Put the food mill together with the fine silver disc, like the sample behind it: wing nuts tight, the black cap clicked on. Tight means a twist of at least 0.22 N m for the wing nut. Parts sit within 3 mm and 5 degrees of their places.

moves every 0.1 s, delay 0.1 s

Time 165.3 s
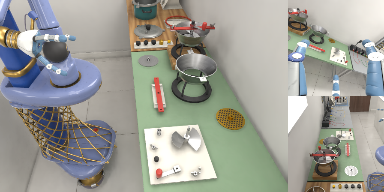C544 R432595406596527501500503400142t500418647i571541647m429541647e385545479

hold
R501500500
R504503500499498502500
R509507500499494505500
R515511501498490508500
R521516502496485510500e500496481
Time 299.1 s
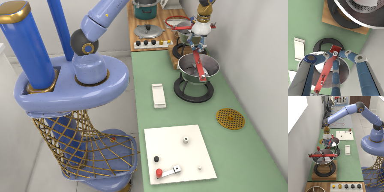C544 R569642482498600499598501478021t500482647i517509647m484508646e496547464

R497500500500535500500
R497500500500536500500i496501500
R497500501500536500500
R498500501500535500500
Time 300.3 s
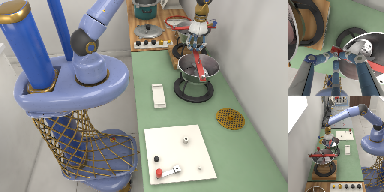C544 R565642483498600499479499402019t500482647i514510646m484508646e491549475

R500500501500521500500
R500500500500508500500
hold
hold
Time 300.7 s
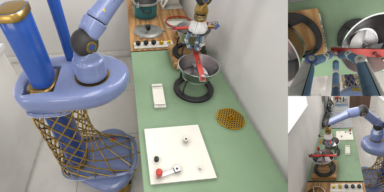C544 R565642484498600499449498414019t500483647i516509646m484508646e490550478

R500497498500490500500t500496499i503501500m498502500
R500493497500480500500t500490499i506503500m494504500
R501487497500479500500t500490499
R500484498500483500500t500492500
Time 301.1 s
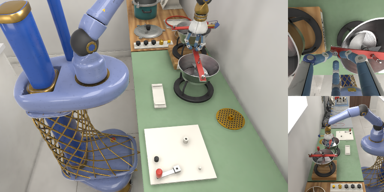C544 R565640483498600499461498408025t500479646i518510646m483510646e490549476

R500489499500490500500t500499501
Rt500502501i501501500
hold
R500500500
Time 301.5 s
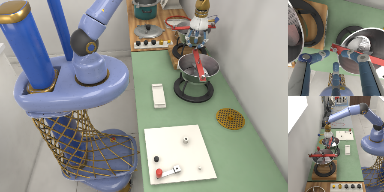C544 R565636483498600499477499403035t500473646i521512646m478512646e489547474

hold
hold
R501500500500488500500t500503500i498499500m502499500
R501500501500474500500t500505500i496498500m504498500
R502500501500464500500t500505500
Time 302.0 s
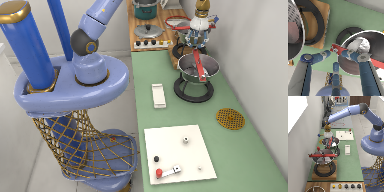C544 R566636483498600499488499401032t500476647i521512646m479512646e489547474

R502500501500458500500t500505500i496498500m504498500
R502500501500456500500t500501500i499499500m501499500
R502500501500456499500t500505498i494496498m506496498
R502500501500455499500t500501500i499499500m501500500
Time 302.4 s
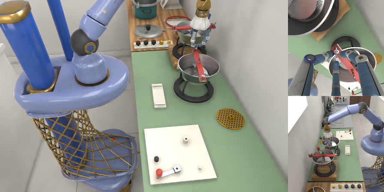C544 R566637484498600499547500412024t500481647i517510646m483510646e491546470

R502500501500455500500t500505498i494497497m505497497e504501494
R503500500500455500500t500499501i501500501m499501501
R503500501500455500500t500502499i497498499m503498499
R502500500500456500500t500505498i493496497m507496497
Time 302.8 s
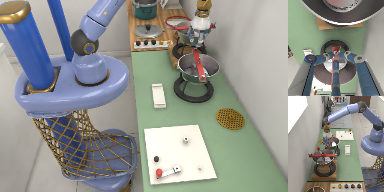C544 R568637484499600499591501459017t500484646i514508645m486508645e493546467

R502501501500455500500t500498501i501501501m499501501
R502501501500455500500
R502500501500455500500
R502500501500456500500
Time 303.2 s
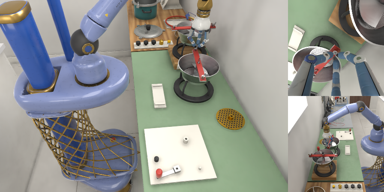C544 R568637485499600499597501524017t500483646i514508646m486508646e495546463

R502500501500455500500
R502500501499455500500
R502500500499456500500i501500500
R502500500500463500500
